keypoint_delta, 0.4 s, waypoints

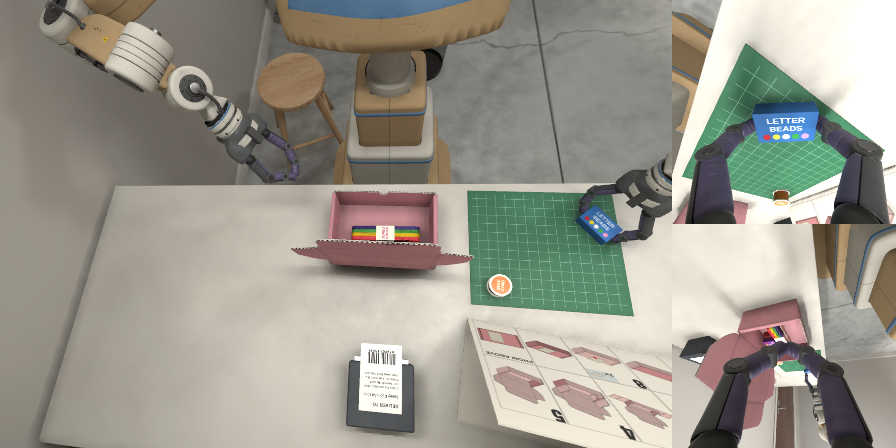R -180 603 332, 51 83 -23, 43 -1 91, 0, tips 0 -4 146, 0 7 147. L 443 749 248, -17 98 -12, 56 0 -83, 64, tips 0 43 146, 0 -38 146. Base. Camera 1573, -14 93 34, 99 15 0

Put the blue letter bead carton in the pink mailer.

R500500500500500500500500500t500511494i500481491 L479466501494500513506500485t500485498i500522496 B500500500
